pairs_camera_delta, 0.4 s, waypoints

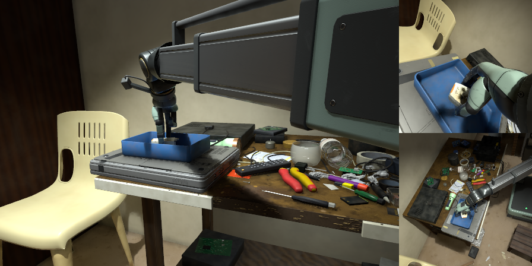R -105 13 773, 3 98 20, 2 -20 98, 67, tips 15 5 124, 24 88 125, 6 88 125, -10 41 64. Camera 254, -3 -98 -20

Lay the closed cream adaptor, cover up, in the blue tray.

position x=-1 y=-53 z=-11 grip=+1 thumb thumb_x=+0 thumb_y=+0 thumb_z=+0 index index_x=+0 index_y=+0 index_z=+0 middle middle_x=+0 middle_y=+0 middle_z=+0 ring ring_x=+0 ring_y=+0 ring_z=+1
